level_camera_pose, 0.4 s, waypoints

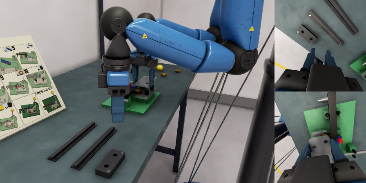R 32 283 813, 0 100 0, -93 0 38, 58. L -45 264 499, -1 100 0, -17 0 99, 32. Base. Camera 379, 1 37 93, 100 -3 0
R508571453500600500407500538058 L489566375499600500483500599032 B500500500

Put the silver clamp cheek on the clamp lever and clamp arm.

R508572453500600500407500538048
